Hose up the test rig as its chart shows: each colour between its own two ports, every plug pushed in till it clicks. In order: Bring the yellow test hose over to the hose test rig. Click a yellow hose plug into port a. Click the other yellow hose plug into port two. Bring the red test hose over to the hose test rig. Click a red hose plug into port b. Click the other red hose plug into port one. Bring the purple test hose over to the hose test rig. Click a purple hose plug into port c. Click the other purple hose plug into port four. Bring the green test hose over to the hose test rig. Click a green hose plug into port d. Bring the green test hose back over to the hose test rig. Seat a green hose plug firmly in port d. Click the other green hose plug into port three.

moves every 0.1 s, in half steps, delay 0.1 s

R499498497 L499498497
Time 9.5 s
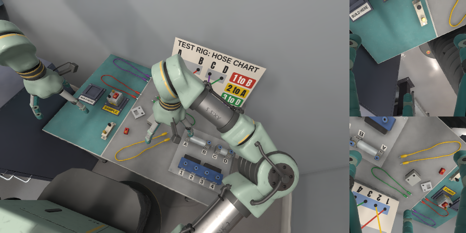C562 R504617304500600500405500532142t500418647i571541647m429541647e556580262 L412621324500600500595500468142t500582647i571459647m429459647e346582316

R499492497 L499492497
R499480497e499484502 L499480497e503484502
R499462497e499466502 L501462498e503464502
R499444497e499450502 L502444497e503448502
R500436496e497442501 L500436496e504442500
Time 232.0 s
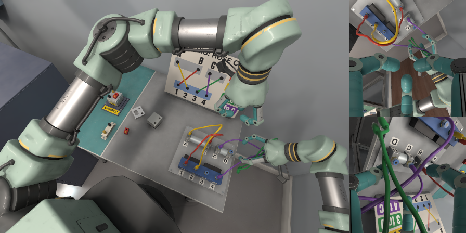C562 R586647291453586520421449533065t500459646i535520647m465520646e595598211 L549589303523597492550496586029t500522633i521488632m482488632e470554322

R487458499 L350486531509524515500m495498500
R485458498503500499500 L351492534507522511500t500501499m498499500
R484456499506500499500 L352502539505520510500
R481454500 L353510547505520510500
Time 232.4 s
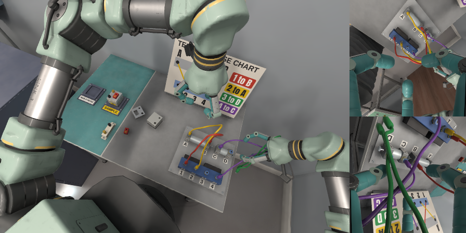C562 R584640291453586521421449533065t500459646i535520647m465520646e595595210 L522587308514599496563495577045t500531634i526485633m474485633e449549329

R480452502506502499500 L353514549504520509500
R477452502507502497500 L353512549505520508500
R477450502508502498500 L354510548505520508500
R476450501508502498500 L355508546504518509500
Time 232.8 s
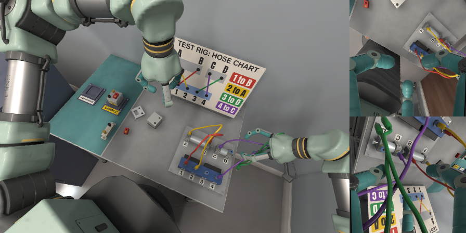C562 R581632292454585524421448532065t500459646i535520647m465520646e596592208 L496589317509600497572496569044t500531633i526485633m474485633e425551333

R478452501508502498500 L358508545504518509500
R478454501508502498500 L361508545502518508500
R480458502508502498500 L372506542503518507500
R480458502507502497500 L387506537503516507500
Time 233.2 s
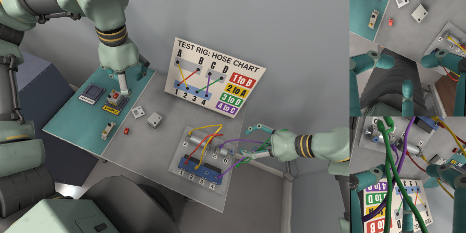C562 R577624292456585529420448530065t500459646i535520647m465520646e597590206 L470591326504600499580498560045t500531633i526485633m474485633e401555330

R483466501506502499500 L415504527503512507500
R487472499506500499500 L445502515
R492482497 L473500505501504503500
R498486496
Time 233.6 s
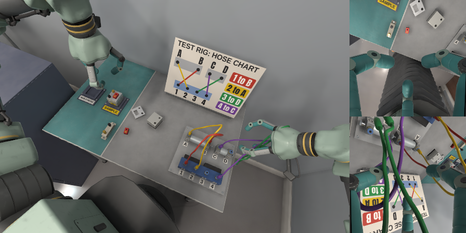C562 R574618293457584533420448529065t500459646i535520647m465520646e597588206 L453592332501600499585499553045t500531633i526485633m474485633e387559326

hold
hold
hold
hold
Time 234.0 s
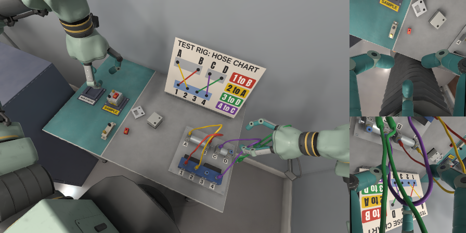C562 R573616293457584533420448528065t500459646i535520647m465520646e597587206 L452592332500600499585500553045t500531633i526485633m474485633e386559326

hold
L502496497
R500498496 L503496495
hold
